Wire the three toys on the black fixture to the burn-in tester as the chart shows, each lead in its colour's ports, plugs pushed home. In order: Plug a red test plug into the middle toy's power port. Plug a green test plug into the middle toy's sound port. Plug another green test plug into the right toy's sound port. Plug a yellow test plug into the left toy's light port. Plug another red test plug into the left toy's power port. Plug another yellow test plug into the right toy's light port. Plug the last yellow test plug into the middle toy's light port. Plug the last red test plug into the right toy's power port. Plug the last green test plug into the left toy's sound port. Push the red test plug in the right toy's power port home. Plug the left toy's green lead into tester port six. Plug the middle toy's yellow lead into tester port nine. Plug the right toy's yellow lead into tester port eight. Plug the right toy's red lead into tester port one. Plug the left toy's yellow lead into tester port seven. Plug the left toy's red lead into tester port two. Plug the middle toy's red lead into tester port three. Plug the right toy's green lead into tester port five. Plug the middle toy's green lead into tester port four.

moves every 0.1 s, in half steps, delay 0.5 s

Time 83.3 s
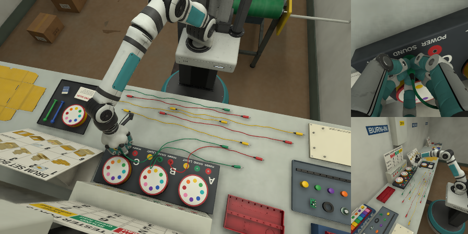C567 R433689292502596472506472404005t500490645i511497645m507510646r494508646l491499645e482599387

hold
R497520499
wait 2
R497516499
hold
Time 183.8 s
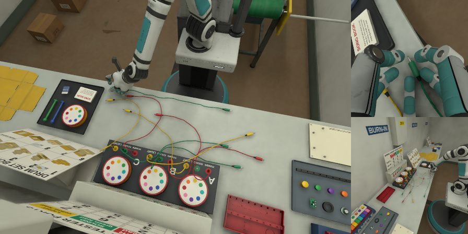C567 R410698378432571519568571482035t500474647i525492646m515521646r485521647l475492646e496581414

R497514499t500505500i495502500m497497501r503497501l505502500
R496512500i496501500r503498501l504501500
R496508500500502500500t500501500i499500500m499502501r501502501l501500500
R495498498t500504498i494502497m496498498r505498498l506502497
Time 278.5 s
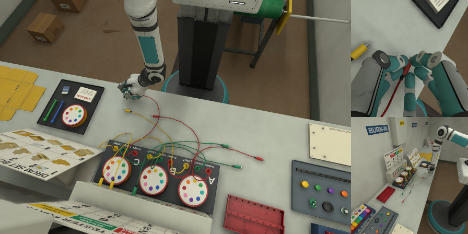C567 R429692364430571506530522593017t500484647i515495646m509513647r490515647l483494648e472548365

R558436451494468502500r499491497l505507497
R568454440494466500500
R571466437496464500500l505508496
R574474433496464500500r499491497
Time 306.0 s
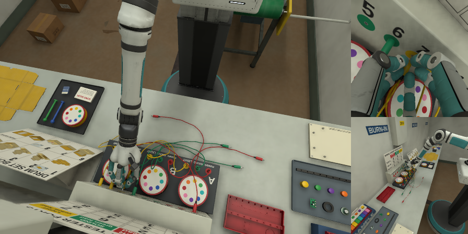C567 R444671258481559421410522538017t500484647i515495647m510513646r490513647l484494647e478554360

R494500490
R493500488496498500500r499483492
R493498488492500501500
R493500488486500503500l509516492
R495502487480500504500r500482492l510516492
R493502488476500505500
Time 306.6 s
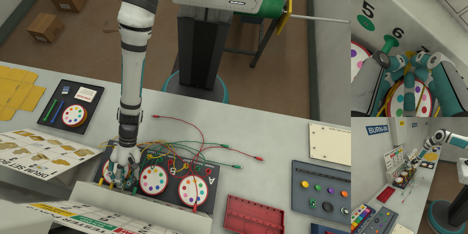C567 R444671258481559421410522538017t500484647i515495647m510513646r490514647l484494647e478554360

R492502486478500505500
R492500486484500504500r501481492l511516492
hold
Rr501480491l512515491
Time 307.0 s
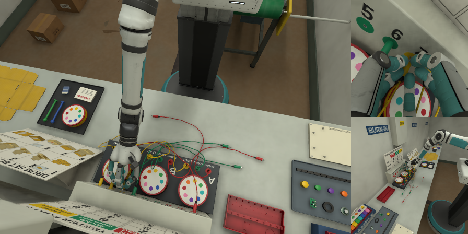C567 R444670257481553418410523536018t500484647i515495647m510513646r489514647l483495647e478555360

Rr502480491
Rl513515491
R492496486r502480490
R492494486l514515490
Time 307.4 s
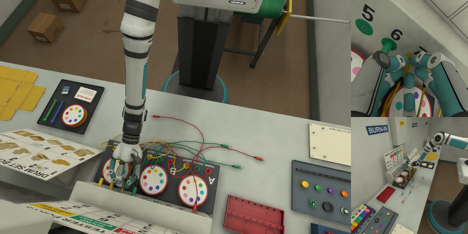C567 R444670257479544412409525534018t500484647i515495647m510513646r489515647l482495647e477559359

R494492485
R494494485r502479490
R495494487
R494496490l514516490
R495496487r502479489
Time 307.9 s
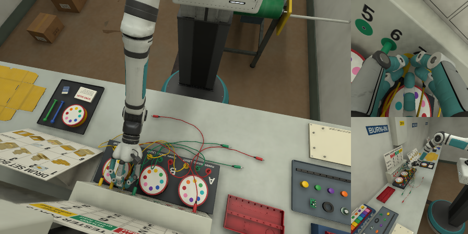C567 R444670257479543412409525534017t500484647i515495647m510513646r489514647l482495647e477559359

Rl515516489
R495498487
R492498486
hold
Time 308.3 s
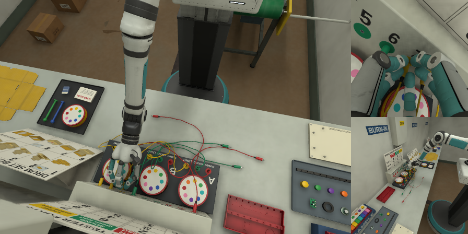C567 R444669257479543412409525534017t500484647i515495647m510513646r490514647l483494647e477559359

Rr502478488
Rl516517488
hold
hold
R495504498t500497500i503499500m501502500r500480488l513516488
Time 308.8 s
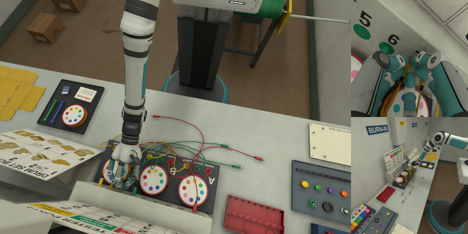C567 R444669256479543412409525534017t500484647i515495647m510513646r490514647l483494647e477559359

R496506495493500503500t500494500i506498500m503505500r497483489l509515488
R496510495490502506500t500491500i509497500m505508500r494487490l504514489
R499512498488502507500r493489491l502514490
R501520502487500510500r493489492l502514492
R500528506489500509500r493490494l502513493
R501532508491502506500r492490496l501513495
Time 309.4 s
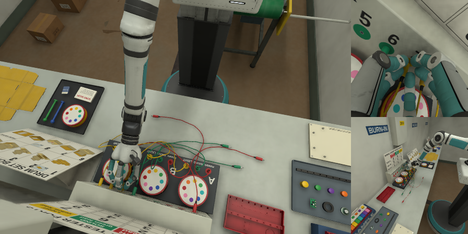C567 R444669256479543412409525534017t500483647i516495647m510513646r491514647l484494647e477559359

R502534510493502505500r491492498l499513497
R502532510r489493500l496513499
Rr487494501l495513501
Rr498504504l495500504
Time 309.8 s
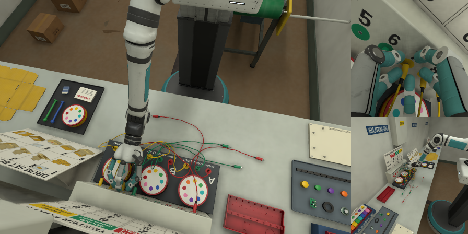C567 R444670256476533409408522532030t500475647i524493647m514521646r489516642l482494643e477563358

Rr502507504l496495504
Rr504507503l498494503
R497504497l499492502
Rt500504500i496501500m499497500r503501501l502495501
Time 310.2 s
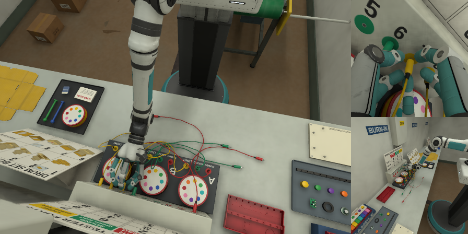C567 R444673257474527407407520532031t500474647i525492647m515521646r487513641l482497641e477569357

Rt500505500i495501500m498496500r503497501l504498501
Rt500505500i495501500r503497500l504500500
Rt500505500i495502500m497496500r503496500l505501500
Rt500505500i495502500m497496500r504495500l505501500
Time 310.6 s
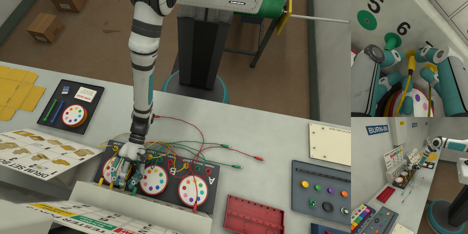C567 R444674258474527407407520532035t500474647i525492647m515521646r483519646l475498645e477569357

Rt500505500i495502500m497496500l505501500
Rt500505500i494502500m497496500r504495500l505502500
Rt500505500i494502500m497496500r504495500l505502500
Rt500505500i494502500m497496500r504495500l505502500
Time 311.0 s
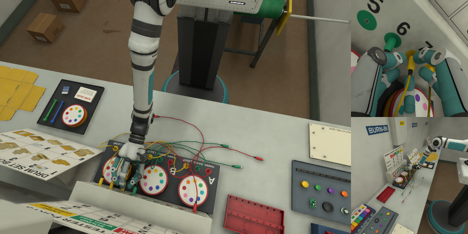C567 R444674258474528407407520532030t500478647i521493647m514519647r486519647l477493647e477569357

Rt500505500i499500499m497496500r504495499l505502500
Rt500501500m497496500l506502500
Rt500500499m499499499r501499498l506502499
R495506493r500499499l507502500
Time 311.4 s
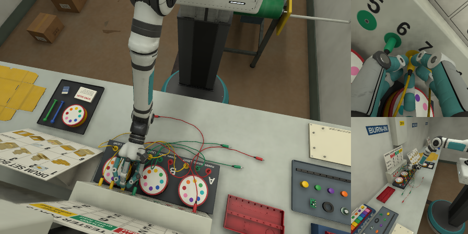C567 R444674258474528407407520532019t500484647i516495647m511515647r490514647l482494647e477569357

R495504489t500509496i490503495m493491494r506491494l510503494
R495502487t500520489i475508484m484479483r516478483l524508481
R494500485t500529480i464512470m477469469r523469468l536511465
R493500483t500530477i463512466m476467465r524467464l538511462
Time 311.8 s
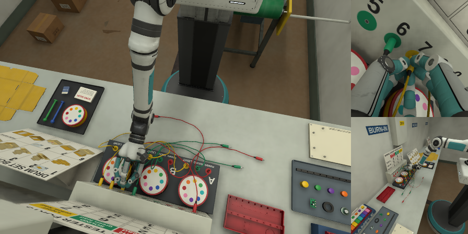C567 R444674258474527407407520532009t500488648i514496648m508511648r493510648l488496648e477569357

R492502480l537511463
R492502480
hold
hold
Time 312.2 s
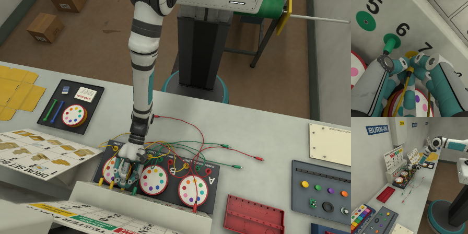C567 R444674257474528407407520532007t500489647i512496646m507510646r494509647l490497648e477570357

hold
R494502485
hold
R493500483
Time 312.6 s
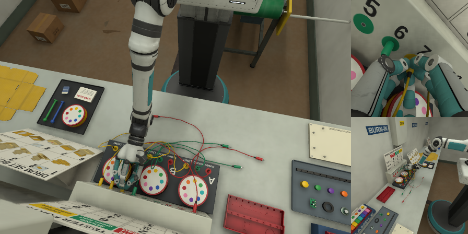C567 R444674256474528407407520532005t500490646i511497646m507509646r494508646l491498647e477570357

hold
hold
R492500481
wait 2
R495504493500500500500t500525481i468510472m479471470r521471469l533510469
R495502489t500510491i484505487m490485486r511486485l516504485
R496502491t500491499i505498499m503504498r497505498l493497498
R497502493t500484500i514496501m509512500r491513500l485494500
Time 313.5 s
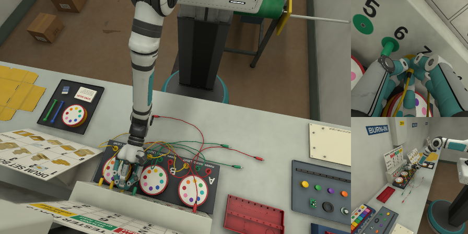C567 R444674256474528408407520532005t500490646i511497645m506509646r494508646l491498647e477570357

R498504496t500483502i516495502m510513502r491515502l483494501
R501506502t500489502i513496503
R501504508t500497500i505498501m503504501r497504501l495499501
R501502513t500500501i500500501
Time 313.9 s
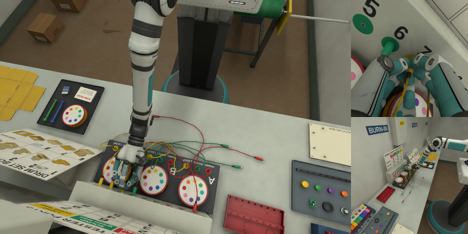C567 R444674255474528408408520532005t500490646i511496645m506509646r493508646l490498646e478570357

R502498514t500501500m500499500
R503492512i499500500l501500500
R501484508l501500500
R500478504
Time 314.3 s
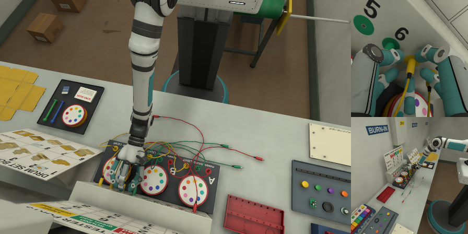C567 R444674256474528408407520532038t500473647i526492646m515522646r484522646l474491646e478570357

R501476502
R500476500
R501474502
R504470509499502498500
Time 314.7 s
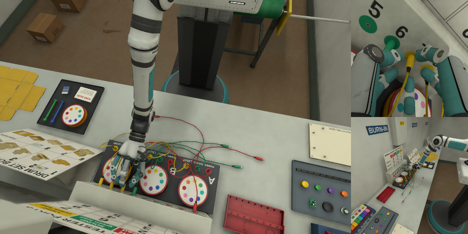C567 R445671259474528408407520532037t500474647i525492647m516521646r484522646l475492646e477566358

R509466522501506497500
R513464538502514495500
R519466557503524490500
R523472573506534487500
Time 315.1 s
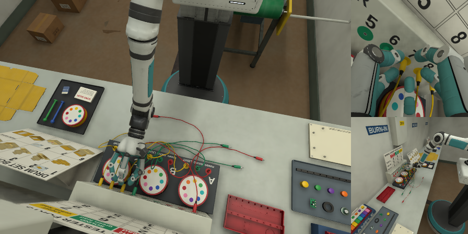C567 R446665260474528408407520532037t500474647i525492647m516521646r484522646l475492646e478560358

R525480578507540486500
R523486579508542484500
R521496578508542484500
R521504578507542486500
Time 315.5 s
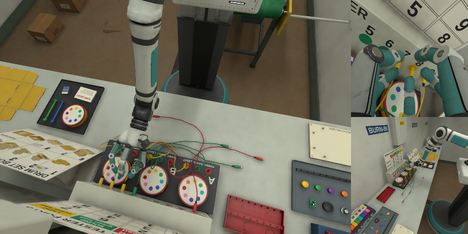C567 R449656268468530410411523539037t500474647i525492647m516521646r484522646l475492646e480549360

R521516573507542486500
R520526570508542484500
R517536569508542484500
R516544567508542484500
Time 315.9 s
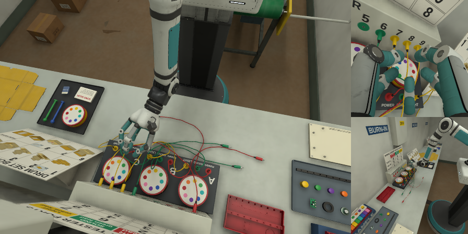C567 R454651286448539424429529564037t500474647i525492647m516521646r484522646l475492646e491534363

R516554565509542485500
R516562560507542486500
R515568559507540486500
R517572558507538484500
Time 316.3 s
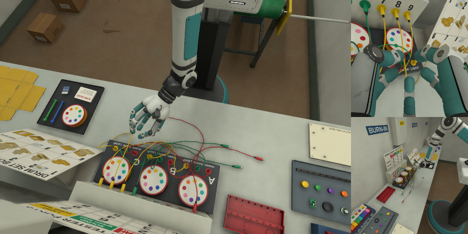C567 R459655303433549445455531584037t500474647i525492647m516521646r484522646l475492646e500528364

R517576553507538484500
R514578546507536486500
R508576531506530489500
R505572517505522491500
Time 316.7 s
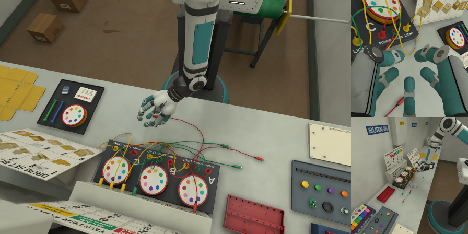C567 R462664316426558467482530594037t500474647i525492647m516521646r484522646l475492646e507531361

R500558506504514494500
R497540499502508495500
R497522497501504497500
hold
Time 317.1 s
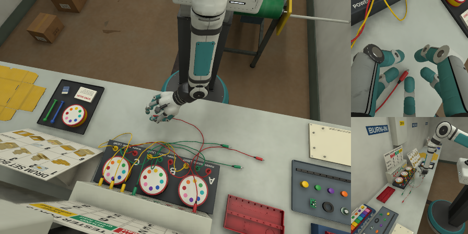C567 R466682330427568493515525596037t500474647i525492647m516521646r484522646l475492646e509540356

R497504499
hold
hold
hold
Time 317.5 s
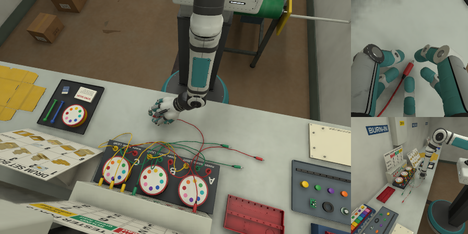C567 R467692332429571502525523594037t500474647i525492647m516521646r484522646l475492646e509550352

hold
R497502499
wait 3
R494510507500508500500
R489516515500514500500
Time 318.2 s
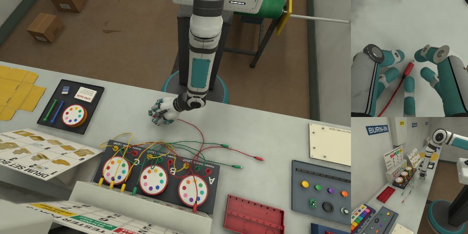C567 R467693332429571502525522594037t500474647i525492647m516521646r484522646l475492646e508551352

R486524514502512499500
R489528509502508499500
R495526504
R498520501500502500500
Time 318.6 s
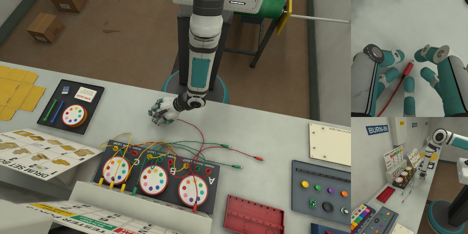C567 R467693333429571503526522594037t500474647i525492647m516521646r484522646l475492646e508550352

R499512498
Rr499500501
hold
Rl497501501
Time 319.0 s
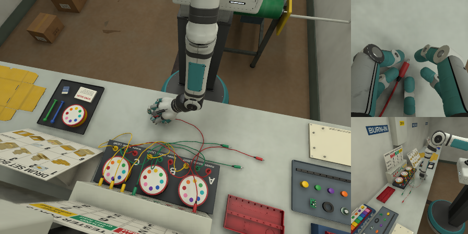C567 R465697336430571509533522592037t500474647i525492647m516521646r484522646l475492646e507554351

Rt500502500i498501500m499499500r498500501l499501501
R497510499t500505500i495502500m497497500r501497501l503502501
R497512499t500505500m495494500
R497514497t500505500i495502500m497496500r501497501l502502501
R495514498t500505500i495502500m497496500r501497501l503502501
Rt500503500i497501500r498498501l500502501
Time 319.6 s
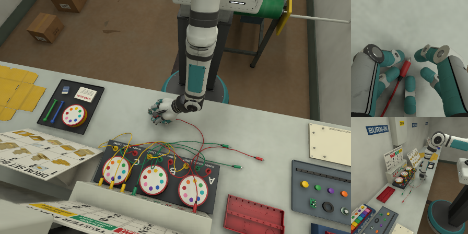C567 R465699336430571509534522592035t500474647i525492647m516521646r487520646l477492646e507556350

R496508500t500504498i494502497m497495498r499496499l502503499
R497498499t500507497i490503495m494491495r502491496l507505496
R497488499t500509495i486504492m492488492r505488493l511507493
R497476499i490503495m493491495
